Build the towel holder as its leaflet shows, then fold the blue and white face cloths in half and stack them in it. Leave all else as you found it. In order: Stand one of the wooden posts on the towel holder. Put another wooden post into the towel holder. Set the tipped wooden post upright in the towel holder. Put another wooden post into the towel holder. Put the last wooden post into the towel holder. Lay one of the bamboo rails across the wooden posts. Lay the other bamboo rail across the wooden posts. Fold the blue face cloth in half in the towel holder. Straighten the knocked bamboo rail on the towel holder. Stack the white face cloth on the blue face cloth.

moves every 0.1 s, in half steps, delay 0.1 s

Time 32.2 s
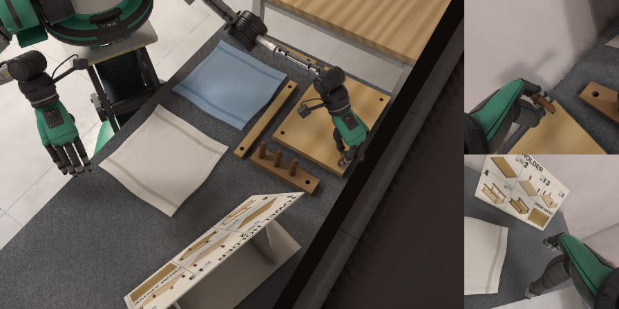C559 R404716377500600500544500410096t515488623i521606624m504606625r487607622l472604602e314701404 L572752392506600492440510580000t513457621i531436627m506449622r490457556l478459551e508725482

L498500496t504488496i492519494m501500500
L498496498t503489497m501498501
L498492500t503490497i494519494
L498490500t501496499i494516496m501495502
L500490502
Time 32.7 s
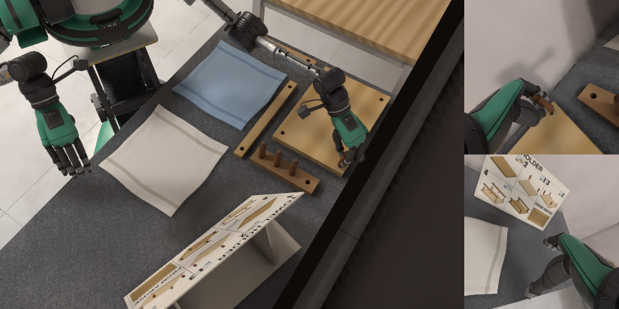C559 R404716376500600500544500410096t515488623i521606624m504606625r487607622l472604602e314701404 L571751391505600493440509580001t513458622i529434628m505449622r490456556l478459551e508725482

hold
Lt500496499i494516496m501495503
hold
Lt499495498i495516496m501494503
hold
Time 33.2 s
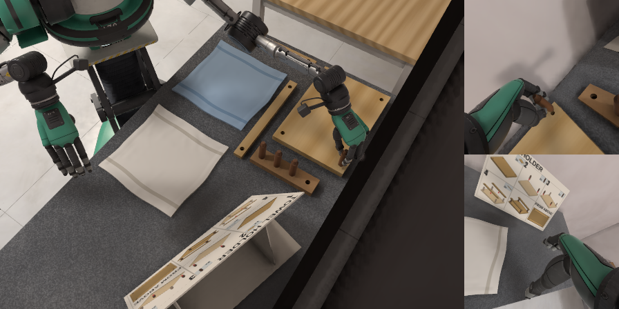C559 R404716376500600500544500410096t515488623i521606624m504606625r487607622l472604602e314701404 L571750392505600493440509580004t513460623i527435628m506448623r490456556l478459551e508724482

L500500504496500500500i497513496m500497500
L503502510492500503500t503491497i498510497m500503498
L505504516492500503500t504495499m500502499
L505504514492500503500i498508498r500501501l500500501
L503504508r500501502
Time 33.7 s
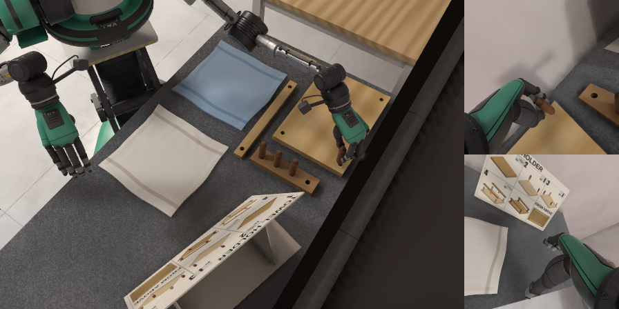C559 R404716376500600500544500410096t515488623i521606624m504606625r487607622l472604602e314701404 L572751394504599488440512579004t509461623i526440627m506446623r490456556l478459551e508727485

L500504502l501500501
L498504500
L500506500
L500506502
L500508502
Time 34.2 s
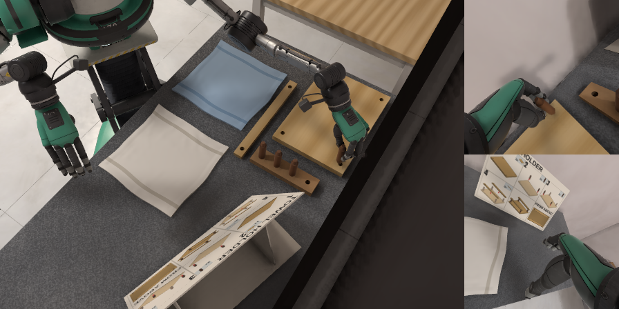C559 R404716376500600500544500410096t515488623i521606624m504606625r487607622l472604602e314701404 L572752394503599486440513579004t509462623i526440627m506445623r490457558l479459552e508728486

L500508500500500500500t504492498
Lt504491497m500501500r500500499
L500502500t505494499i498507498m500502500
Lt504495499i498505498m500503499l500500499
Lt502503503i500502500m500502501r500502509l500502508
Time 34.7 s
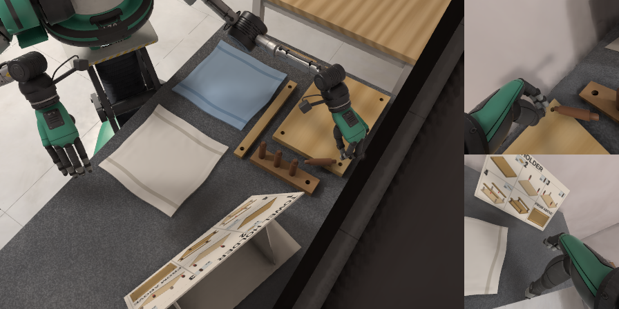C559 R404716376500600500544500410096t515488623i521606624m504606625r487607622l472604602e314701404 L572753394503599486440513579000t514456622i524448625m506445624r490457557l479459552e508728486

Lt501502502m500503501
Lt501501502m500503501
L498498500i500501500m500503500r500500502l500500502
L496488500500504500500t501505501i501495501m500496500r500500501
L492474499502508500500t501516501i501484502m500485501
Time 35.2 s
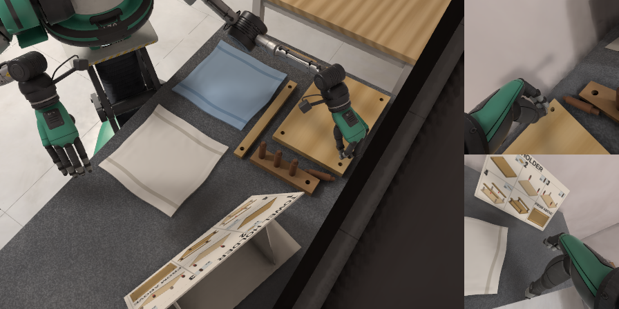C559 R404716376500600500544500410096t515488623i521606624m504606625r487607622l472604602e314701404 L572753394503599486440513579000t514459625i524449625m507447626r490460566l478461560e508728486

L490460499504512500500t501523500i501478501m500480500
L484454497504514500500m500481499
L467456492506518500500i499488499
L451464487508522499500t500505499
L441474482508524501500i499497499
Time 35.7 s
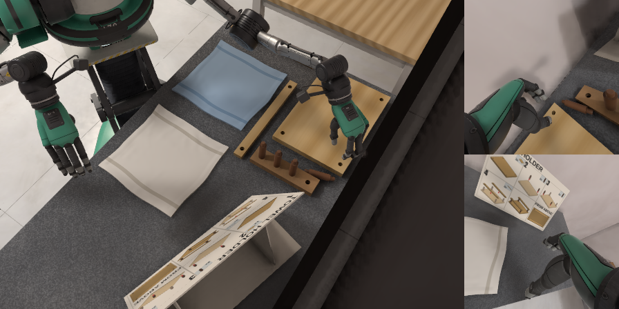C559 R404716376500600500544500410096t515488623i521606624m504606625r487607622l472604602e314701404 L566743393502599490451510587041t515481625i525426626m507425625r490460566l478461560e509724484

L436482480508524501500
L432488479508524501500
L430490479506524500500
L432492479506524500500
L434494480508522499500
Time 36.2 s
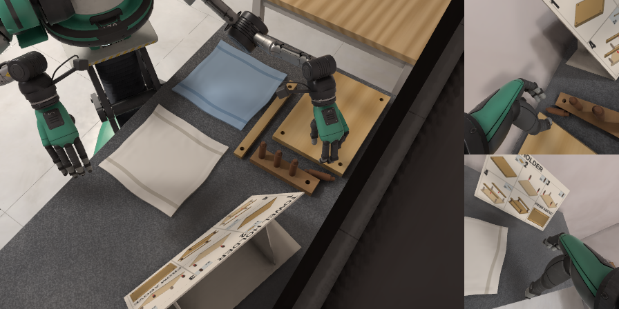C559 R404716376500600500544500410096t515488623i521606624m504606625r487607622l472604602e314701404 L549739388501600496471504596044t515483624i524424625m507424625r490460566l478461560e507725481

L445498484506518502500
L455508487504514502500
L470516494
L484520499
L494512500500500500500
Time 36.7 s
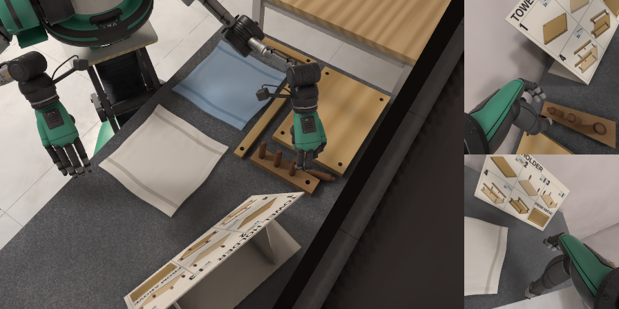C559 R404716376500600500544500410096t515488623i521606624m504606625r487607622l472604602e314701404 L538741385500600500483500599044t515483624i524424625m507424625r490460566l478461560e505726479

L498504500
hold
hold
L500506502
L500516502
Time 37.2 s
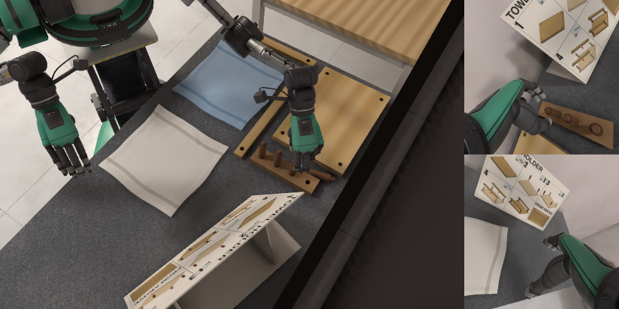C559 R404716376500600500544500410096t515488623i521606624m504606625r487607622l472604602e314701404 L537742385500600500483500599044t515483624i524424625m507424625r490460566l478461560e505727479

L500524502
L500528502
L498532502
L498534502
L498530502
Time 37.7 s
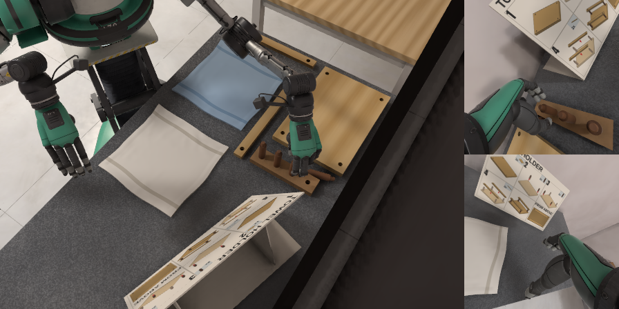C559 R404716376500600500544500410096t515488623i521606624m504606625r487607622l472604602e314701404 L537750385500600500483500599044t515483624i524424625m507424625r490460566l478461560e504730481

L500526502
L500520500
L500514498
hold
hold
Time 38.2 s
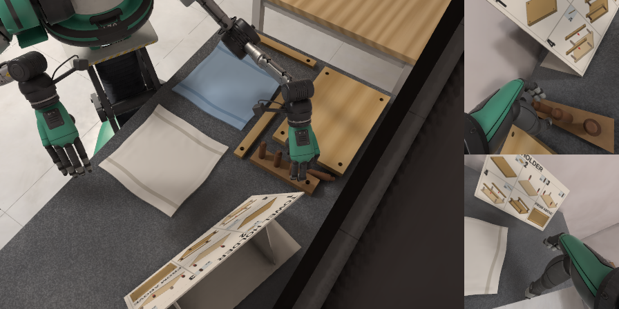C559 R404716376500600500544500410096t515488623i521606624m504606625r487607622l472604602e314701404 L537755385500600500483500599044t515483624i524424625m507424625r490460566l478461560e503731482

hold
Lt500497500i500503500m500502500
Lt500495500i500505500m500504500
Lt500495500i500505500
Lt500496500i500505500m500504500
Lt500496500i500505500m500504500
Li500505500m500504500
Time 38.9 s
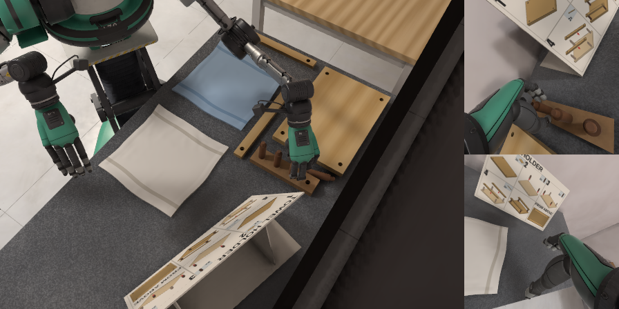C559 R404716376500600500544500410096t515488623i521606624m504606625r487607622l472604602e314701404 L537755385500600500483500599032t515477624i524431625m507429625r490460566l478461560e503731482

Lt500497500i500505500m500504500
L500500500t500496500i500505500m500504500
Li500505500m500504500
Lt500496500i500505500m500504500
Lt500496500i500505500m500504500
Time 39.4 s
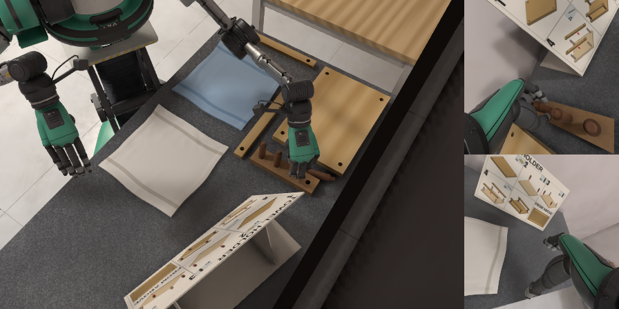C559 R404716376500600500544500410096t515488623i521606624m504606625r487607622l472604602e314701404 L537755385500600500483500599020t515472624i524438625m507435625r490460566l478461560e503731482

Lt500496500i500505500m500504500
Lt500496500i500505500m500504500
Lt500501500m500504500
Lt500497499i499502499m499500500
Lt500492498i499503499m499502499r500500498l501500498
